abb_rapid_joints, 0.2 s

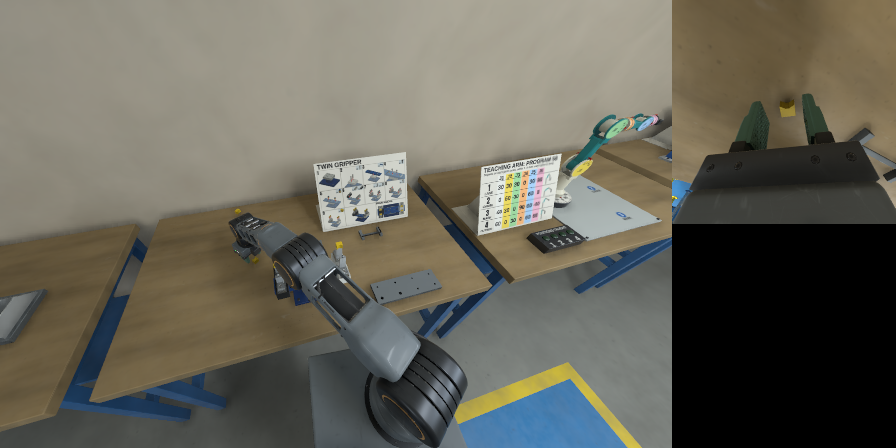R joints -35 74 44 3 51 -12, 596 391 47, 14 15 -98, 72 -69 0, 43. Torso joints 585. Base. Head -10 46. Camera 19 153 763, 68 -12 -72, -17 -98 0
MoveAbsJ [-35.4,73.6,43.8,3.0,51.1,-12.2], vmax, fine, tool0;
g_MoveTo 43.2;
Set_torso [584.5];
Set_base [0.0,0.0,0.0];
Set_head [-10.0,46.0];

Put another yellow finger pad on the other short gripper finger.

MoveAbsJ [-35.2,75.1,44.7,2.9,48.5,-11.6], vmax, fine, tool0;
Set_head [-9.9,46.0];
